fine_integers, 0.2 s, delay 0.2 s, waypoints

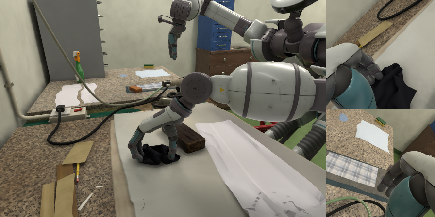R 646 -306 233, -1 1 -100, -23 -97 -1, 52, tips 22 21 153, 30 94 154, 6 94 154. L 916 285 21, 2 2 -100, -94 33 -2, 75, tips 21 -10 154, 30 -105 155, 6 -106 154. Camera 1053 833 402, -27 -89 -37, -96 29 -2
64600,-30649,23260,-31129,3618,117,5244,2162,2143,15342,2976,9413,15445,572,9441,15432,91557,28503,2087,-18001,25369,44,7456,2128,-1044,15355,2975,-10513,15490,598,-10567,15449

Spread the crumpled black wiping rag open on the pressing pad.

64666,-30635,23255,-31176,3634,112,5275,2168,2114,15338,2940,9473,15515,565,9506,15431,91639,28476,1994,-17990,25361,15,10852,2165,1126,15183,2980,-12086,15499,594,-12138,15455
